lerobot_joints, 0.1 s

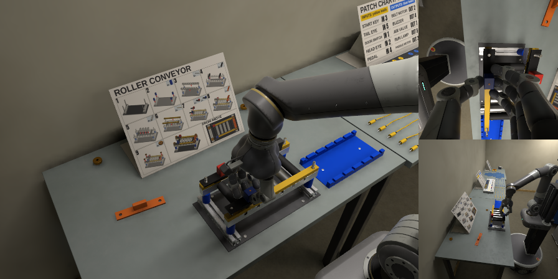R joints -9 -8 16 127 -15 67 5, 388 164 970, 5 3 -100, 100 0 5, 18, tips 0 -20 176, 30 14 177, 0 21 179, -30 14 177. Torso joints 629. Base. Camera -20 523 1635, 64 -38 -67, -52 -85 -1
{"j1.pos": -9.3, "j2.pos": -8.0, "j3.pos": 15.5, "j4.pos": 127.0, "j5.pos": -15.2, "j6.pos": 67.2, "j7.pos": 4.9, "grip.pos": 12, "thumb_x.pos": 0.0, "thumb_y.pos": -20.1, "thumb_z.pos": 176.5, "index_x.pos": 30.3, "index_y.pos": 13.7, "index_z.pos": 177.2, "middle_x.pos": 0.0, "middle_y.pos": 20.8, "middle_z.pos": 179.4, "ring_x.pos": -30.3, "ring_y.pos": 13.7, "ring_z.pos": 177.4, "t1.pos": 629.5, "forward.pos": 0.0, "left.pos": 0.0, "turn_left.pos": 0.0}

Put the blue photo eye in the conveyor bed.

{"j1.pos": -9.3, "j2.pos": -7.9, "j3.pos": 15.6, "j4.pos": 127.3, "j5.pos": -15.0, "j6.pos": 66.5, "j7.pos": 5.1, "grip.pos": 2, "thumb_x.pos": 0.0, "thumb_y.pos": -16.1, "thumb_z.pos": 174.5, "index_x.pos": 30.3, "index_y.pos": 14.6, "index_z.pos": 176.9, "middle_x.pos": 0.0, "middle_y.pos": 12.4, "middle_z.pos": 177.0, "ring_x.pos": -30.3, "ring_y.pos": 14.8, "ring_z.pos": 177.4, "t1.pos": 629.5, "forward.pos": 0.0, "left.pos": 0.0, "turn_left.pos": 0.0}
